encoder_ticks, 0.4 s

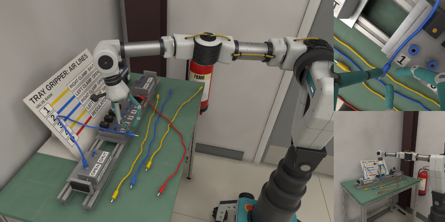R joints 97 -9 -98 19 -76 100 -70, 660 86 94, -19 -1 -98, 16 -99 -2, 23, tips 0 -18 200, 16 9 199, -15 9 199. Torso joints 312. Camera 330 738 740, 21 -76 -62, -96 -27 1
3155,1945,937,2268,1179,3191,1246,23,0,-18,200,16,9,199,-15,9,199,312

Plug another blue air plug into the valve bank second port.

3125,1994,960,2345,1195,3151,1274,23,0,-18,200,16,9,199,-16,9,199,312
